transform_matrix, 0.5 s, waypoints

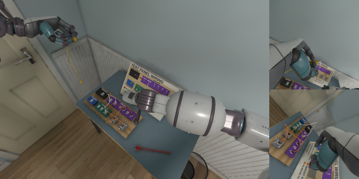R 614 -75 271, 33 -21 -92, 45 89 -4, 17, tips 24 32 134, 25 85 135, 8 54 93. L 672 211 605, -1 -84 -54, -100 1 0, 0, tips 25 -42 134, 27 -67 136, 9 -56 78. Base. Camera 233 -125 910, 60 9 -80, 18 -98 3
right matrix: -0.830 0.447 0.334 0.614 0.398 0.894 -0.206 -0.075 -0.391 -0.038 -0.920 0.271; gripper: 0.017; thumb: 0.024 0.032 0.134; index: 0.025 0.085 0.135; middle: 0.008 0.054 0.093
left matrix: -0.005 -1.000 -0.013 0.672 -0.540 0.014 -0.842 0.211 0.842 0.002 -0.540 0.605; gripper: 0.000; thumb: 0.025 -0.042 0.134; index: 0.027 -0.067 0.136; middle: 0.009 -0.056 0.078
base: 0.000 0.000 0.000

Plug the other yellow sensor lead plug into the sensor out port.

right matrix: -0.815 0.306 0.492 0.620 0.234 0.951 -0.203 0.045 -0.529 -0.050 -0.847 0.270
left matrix: 0.018 -0.999 0.026 0.706 -0.529 -0.032 -0.848 0.235 0.848 0.002 -0.530 0.603; thumb: 0.028 -0.060 0.125; index: 0.031 -0.052 0.126; middle: 0.009 -0.055 0.078
